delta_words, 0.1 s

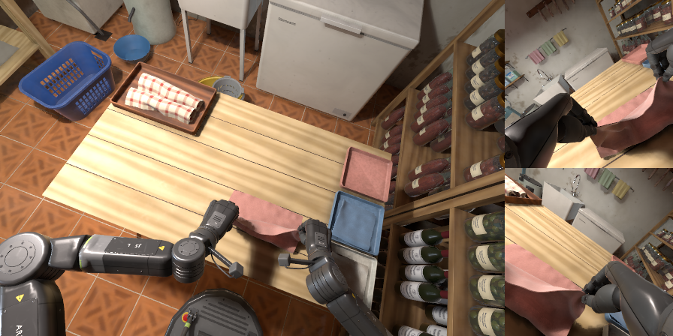R 230 763 106, -6 98 19, 28 -17 95, 0, tips 14 41 125, 21 50 126, 4 50 125, -12 47 121, -27 49 109. L 11 719 140, 20 96 20, -39 27 -88, 0, tips 15 -41 126, 22 -49 125, 4 -48 126, -13 -47 122, -27 -49 110. Base. Camera 858, 9 92 38, 100 -9 0

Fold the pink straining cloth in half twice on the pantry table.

R left 6 up 11 near 17 tipaway 4 cw 1 tipright 1t503517494i499490496m500497498r500500500l500500500 L left 7 near 1 tipaway 2 tipright 1t501481493i497510496m501505497r500499500 B500500500
